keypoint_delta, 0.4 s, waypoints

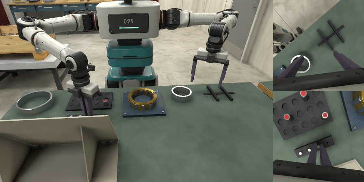R -223 512 595, 0 100 0, 89 0 -45, 12. L 345 452 769, 0 100 0, 89 0 -45, 122. Base. Camera 1405, -1 55 84, 100 2 0

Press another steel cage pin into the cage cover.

R500493500511500495489500506 L500500500 B500500500
